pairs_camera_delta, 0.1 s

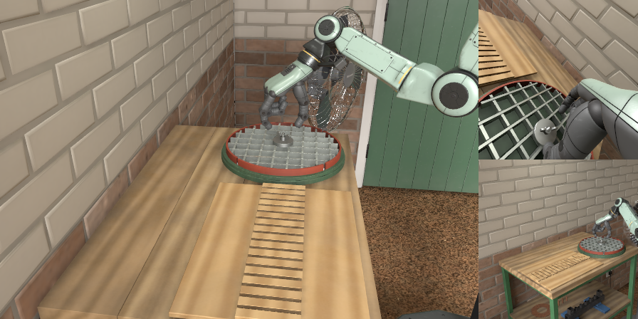R 117 -94 1161, 1 90 44, -97 11 -20, 41, tips 20 14 145, 20 96 144, 8 52 90, -13 48 80. Base. Camera 514, -1 -90 -44

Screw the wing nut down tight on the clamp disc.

position x=+1 y=+3 z=+2 grip=-10 thumb thumb_x=+2 thumb_y=+9 thumb_z=-16 index index_x=+1 index_y=-4 index_z=-10 middle middle_x=+0 middle_y=+0 middle_z=+0 ring ring_x=+0 ring_y=+0 ring_z=+0 | base forward=+0 left=+0 turn_left=+0.0
